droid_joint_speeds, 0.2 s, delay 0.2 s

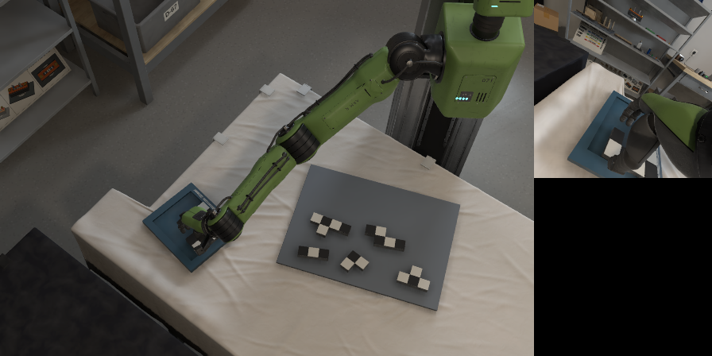R joints 33 48 45 -94 103, 397 -688 55, 4 -8 -100, -69 -72 3, 64, tips 15 7 124, 24 86 126, 7 86 126, -10 40 66. Torso joints 641. Base. Camera 1218 -416 1753, -51 -5 -86, -6 100 -1

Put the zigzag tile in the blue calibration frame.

[0.00, 0.08, 0.24, -0.23, -0.07, 0.34, 0.000, 0.000, 0.000, 0.000, 0.000, 0.000, 0.000, 0.000, 0.000, 0.000, 0.000, 0.000, 0.000, 0.000, 0.000, 0.00]
